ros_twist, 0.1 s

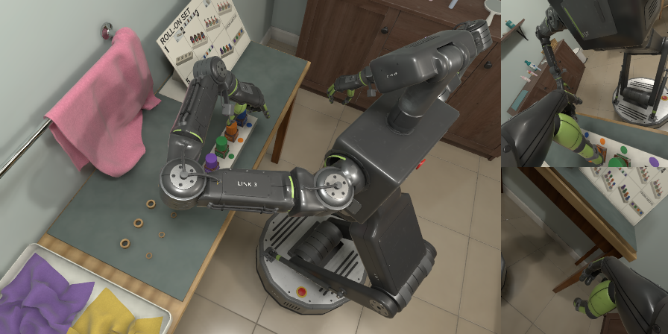R 317 -382 716, 0 0 -100, 87 49 0, 33, tips 15 23 124, 23 71 125, 6 71 125, -10 41 66, -21 39 60. L 360 130 1012, 0 1 -100, 49 87 0, 72, tips 15 12 123, 15 -105 124, 6 -43 74, -10 -40 66, -21 -39 60. Base. Camera -45 611 1836, 31 -39 -87, -71 -70 6

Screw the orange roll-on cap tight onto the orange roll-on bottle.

right_twist: {linear: {x: 0.000, y: 0.000, z: 0.000}, angular: {x: 0.00, y: 0.00, z: 0.00}}
right_gripper: {position: 0.033}
right_thumb: {thumb_x: 0.000, thumb_y: 0.000, thumb_z: 0.000}
right_index: {index_x: 0.000, index_y: 0.000, index_z: 0.000}
right_middle: {middle_x: 0.000, middle_y: 0.000, middle_z: 0.000}
right_ring: {ring_x: 0.000, ring_y: 0.000, ring_z: 0.000}
right_little: {little_x: 0.000, little_y: 0.000, little_z: 0.000}
left_twist: {linear: {x: -0.057, y: 0.006, z: 0.025}, angular: {x: -0.05, y: -0.01, z: 0.65}}
left_gripper: {position: 0.072}
left_thumb: {thumb_x: 0.000, thumb_y: 0.000, thumb_z: 0.000}
left_index: {index_x: 0.000, index_y: 0.000, index_z: 0.000}
left_middle: {middle_x: 0.000, middle_y: 0.000, middle_z: 0.000}
left_ring: {ring_x: 0.000, ring_y: 0.000, ring_z: 0.000}
left_little: {little_x: 0.000, little_y: 0.000, little_z: 0.000}
cmd_vel: {linear: {x: 0.000, y: 0.000}, angular: {z: 0.00}}
